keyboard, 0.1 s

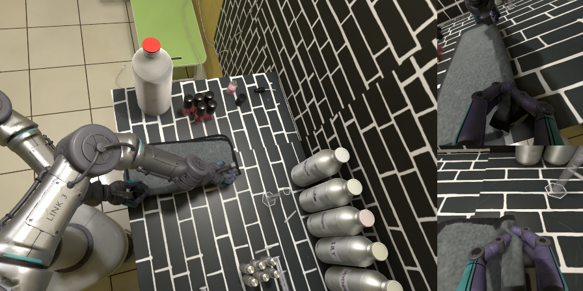R 169 724 187, 70 69 19, 30 -4 -95, 0, tips 0 -3 93, 8 6 96, -8 8 96. L -52 724 128, 80 59 14, -6 31 -95, 0, tips 0 4 93, 8 -3 95, -8 -6 95. Camera 1545, 18 92 34, 98 -19 0

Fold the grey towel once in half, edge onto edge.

-
